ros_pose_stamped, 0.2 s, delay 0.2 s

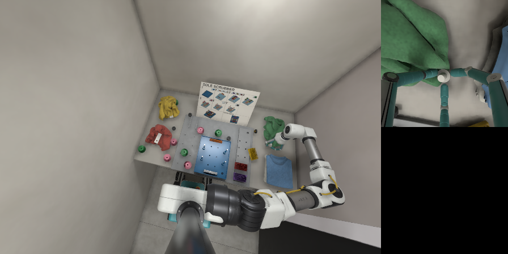R 474 -537 803, 0 0 -100, -94 34 0, 27, tips 0 -21 200, 17 10 199, -17 10 200. Base. Camera 43 -2 1918, 40 7 -92, 16 -99 -1
pose: {position: {x: 0.4742, y: -0.5372, z: 0.8029}, orientation: {x: 0.574, y: -0.819, z: 0.000, w: 0.000}}
gripper: {position: 0.0267}
thumb: {thumb_x: 0.0000, thumb_y: -0.0206, thumb_z: 0.1998}
index: {index_x: 0.0167, index_y: 0.0096, index_z: 0.1993}
middle: {middle_x: -0.0167, middle_y: 0.0096, middle_z: 0.1996}
base: {forward: 0.0000, left: 0.0000, turn_left: 0.000}

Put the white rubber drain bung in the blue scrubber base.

pose: {position: {x: 0.4743, y: -0.5373, z: 0.8032}, orientation: {x: 0.574, y: -0.819, z: 0.000, w: 0.000}}
gripper: {position: 0.0105}
thumb: {thumb_x: 0.0000, thumb_y: -0.0128, thumb_z: 0.1978}
index: {index_x: 0.0084, index_y: 0.0053, index_z: 0.1973}
middle: {middle_x: -0.0083, middle_y: 0.0052, middle_z: 0.1974}
base: {forward: 0.0000, left: -0.0001, turn_left: 0.000}
